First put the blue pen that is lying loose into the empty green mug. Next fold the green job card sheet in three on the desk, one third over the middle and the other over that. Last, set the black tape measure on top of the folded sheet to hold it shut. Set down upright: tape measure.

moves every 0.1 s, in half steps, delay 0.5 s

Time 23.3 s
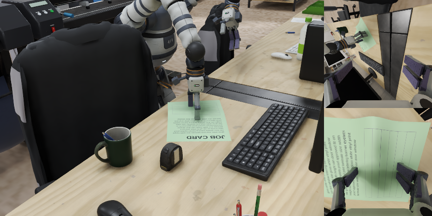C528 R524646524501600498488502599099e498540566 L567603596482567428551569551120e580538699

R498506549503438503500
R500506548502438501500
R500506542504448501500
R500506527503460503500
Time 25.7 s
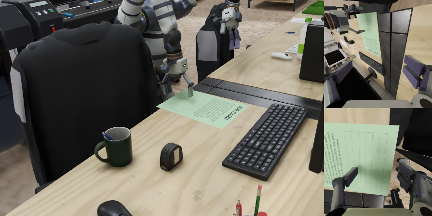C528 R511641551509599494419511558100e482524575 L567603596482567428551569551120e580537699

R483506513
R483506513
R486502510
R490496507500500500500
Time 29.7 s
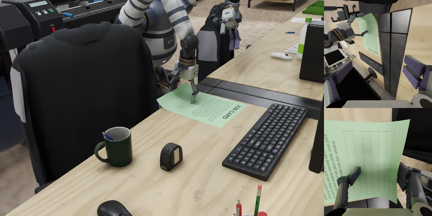C528 R514643549489599510423485562088e492532570 L567603596482567428551569551120e580538699

R516494485513500517490
R515494487513500515490
R508498493507500508490
R505500496504500505490
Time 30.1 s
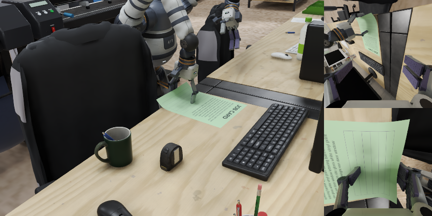C528 R514643549489599510423485562088e491532570 L567603596482567428551569551120e580538699

R500502500501500502490
hold
hold
hold
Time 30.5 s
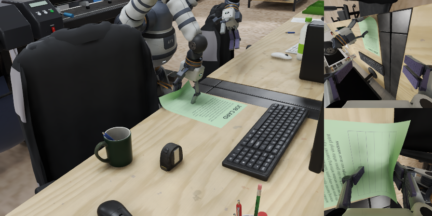C528 R517642547479596517425473561073e495536568 L567603596483567428551569551120e580537699

hold
R495494504503500503490
R490486509506500507490
R485482513509500510460
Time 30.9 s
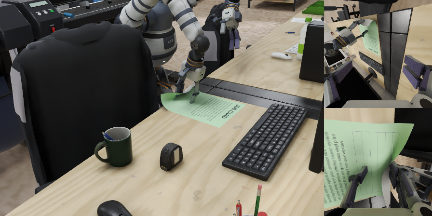C528 R517642546479596517425472561058e496537568 L567603596482567428551569551120e580538699

R485488513510500512460
R492494507510500514460
R502498499510500514500
R510494491515500516460
R512492484516498520469
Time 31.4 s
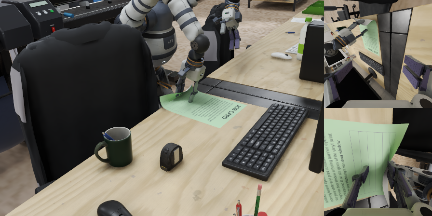C528 R516640547476595519426469560048e495537568 L567603596482567428551569551120e580537699

R495492468513480517500
R474498456507462508500
R460498443503448503500
R459500439501446502500
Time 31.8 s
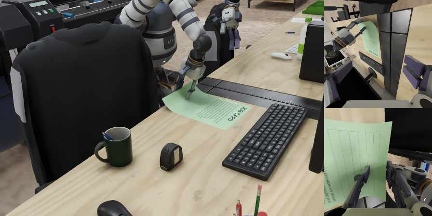C528 R515639548468591526429459558019e498540566 L567603596482567428551569551120e580537699

R462498436499444502500
R465498438499446502500
R465496433499444502500
R469498432499444502500
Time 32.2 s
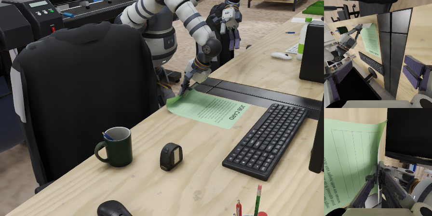C528 R515637543458586528427449546001e500546564 L567603596482567428551569551120e580537699

R473498431499444502500
R479498435499448502500
R487498456500464500500
R494500479500482500500
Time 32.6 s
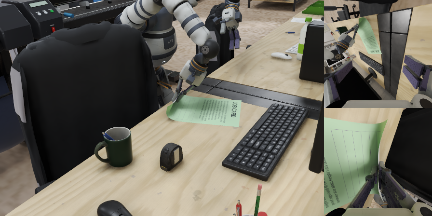C528 R507637530449585510416448515001e498546562 L567603596482567427551569551120e580538699

R499500496
hold
hold
hold
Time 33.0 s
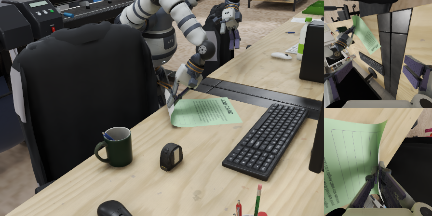C528 R502636518447585493416447487001e496545561 L567603596482567428551569551120e580538699

R520480504497498503500
R540458509495498506500
R556442512497498509500
R558448514497500511500
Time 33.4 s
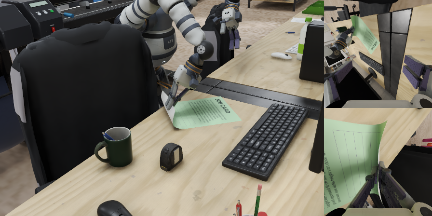C528 R502636517448585490417447483001e496545561 L567603596482567428551569551120e580538699

R567476513498500515500
R580504516498500520500
R589526517496500522500
R587532518496498520500
R557524514498498513500
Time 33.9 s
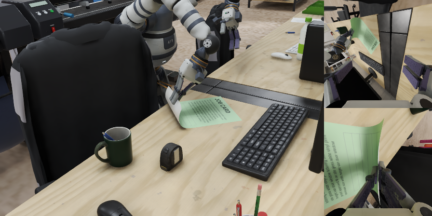C528 R507630518445583488419444484001e499544564 L567603596482567428551569551120e580537699

R526514509
hold
R500502500
hold
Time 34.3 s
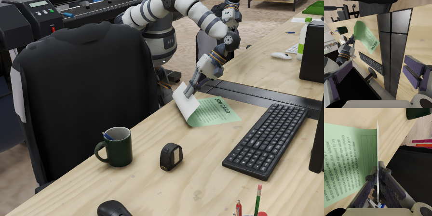C528 R523629521435575486427434485001e514561568 L567603596483567428551569551120e580537699

hold
hold
hold
hold
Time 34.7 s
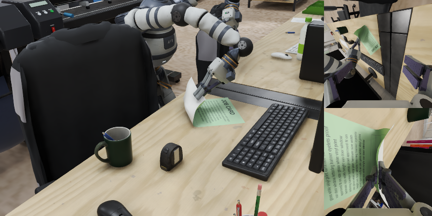C528 R529631523432572485429431485001e516567569 L567603596483567428551569551120e580537699

hold
Le486482494
Le478474488
Le475472487
Le477476486
Le476478484
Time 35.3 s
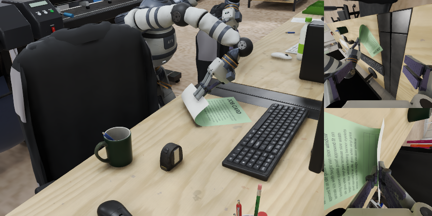C528 R529631523432572485429431485001e516567569 L567603596482567428551569551120e580538699

Le477478486
Le479482485
Le477480486
Le475478487
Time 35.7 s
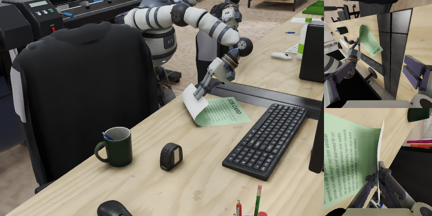C528 R529631523432572485429431485001e516567569 L567603596482567428551569551120e576533697

Le472478483
Le472478483
L491506490498496499460e482488480
L469522466489486491460
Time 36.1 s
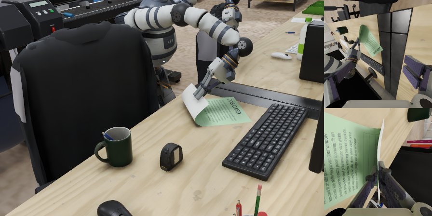C528 R529631523432572485429431485001e516567569 L567603596482567428551569551120e572529695

L445542443482478482460
L439548430479470477500e600624449
L445540422475468478500e572628412
L457534413472472483460e529608389
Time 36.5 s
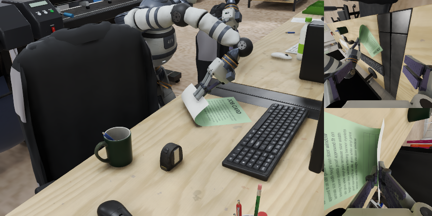C528 R529631523432572485429431485001e516567569 L567603595483566427551569551120e567526691

L471534402475478487460e501590385
L492536396481486491460
L508536395488490493460
L520532394490492495460
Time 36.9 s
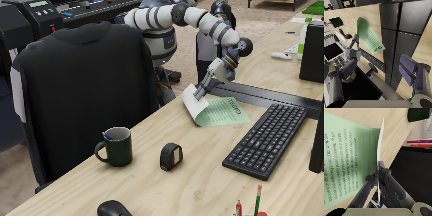C528 R529631523432572485429431485001e516567569 L558611585501561421552567552095e578538686

L522534399493492496460
L520544415493496498460
L517554430496498499460
L513560446
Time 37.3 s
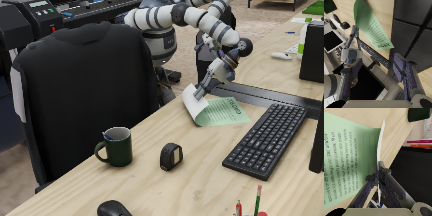C528 R529631523432572485429431485001e516566569 L555619565517549415552569550074e579557662

L510564457
L506568471
L504564484
L503550495
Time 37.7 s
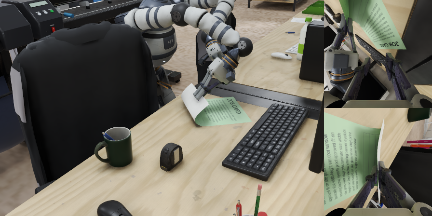C528 R529631523432572485429431485001e516566569 L558626549521547414551570550039e574564652

R500500500 L501532498
L500516500
hold
hold
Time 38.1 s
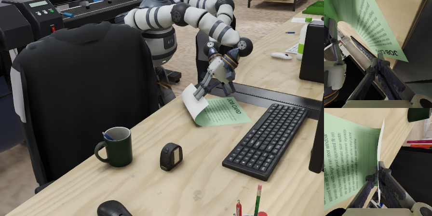C528 R529631523432572485429431485001e516567569 L560638542521546414552570550000e571576646

hold
hold
hold
hold
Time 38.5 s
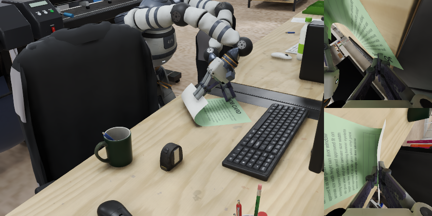C528 R528631523432572485429431485001e516567569 L560641541521545413552571549000e570581645

hold
hold
hold
hold
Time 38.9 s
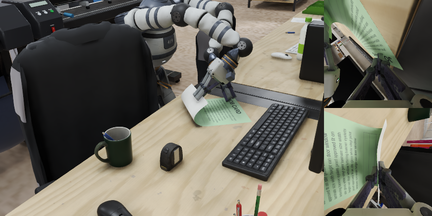C528 R528631523432572485429431485001e516567569 L560641541521544413551571548000e571582645

hold
hold
hold
hold
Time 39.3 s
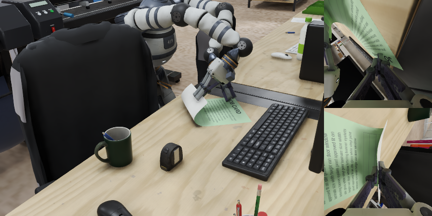C528 R528631523432572485429431485001e516567569 L560641542521544413551571548000e571582645

hold
hold
hold
hold
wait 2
